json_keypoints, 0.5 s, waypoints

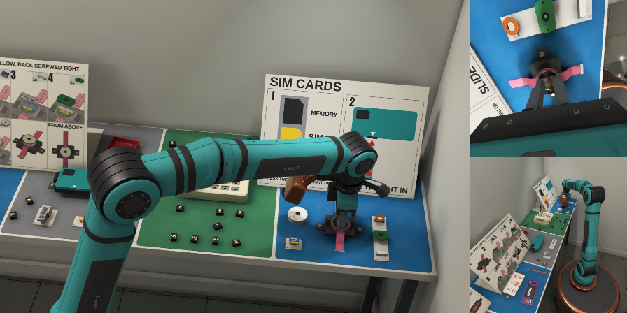R 653 -419 38, 0 0 -100, -91 -41 0, 20. Camera -457 -722 1312, 63 35 -69, 50 -87 2
{"arm": {"points": [653.4, -418.7, 158.1, 671.2, -410.5, 38.0, 634.5, -426.9, 38.2]}}

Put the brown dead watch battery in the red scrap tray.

{"arm": {"points": [653.3, -418.3, 159.0, 670.0, -411.5, 38.9, 636.6, -426.4, 39.0]}}
